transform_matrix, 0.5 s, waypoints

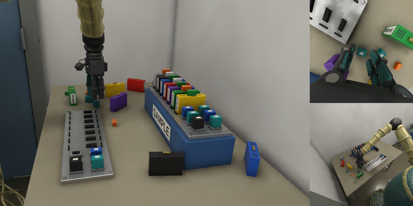R 570 107 61, 0 0 -100, -30 95 0, 42. Base. Camera 542 -950 435, 24 90 -37, 97 -24 5
matrix: -0.954 -0.300 -0.003 0.570 -0.300 0.954 0.000 0.107 0.003 0.001 -1.000 0.061; gripper: 0.042
base: 0.000 0.000 0.000

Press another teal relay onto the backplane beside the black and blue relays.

matrix: -0.954 -0.299 -0.003 0.571 -0.299 0.954 0.000 0.107 0.003 0.000 -1.000 0.035
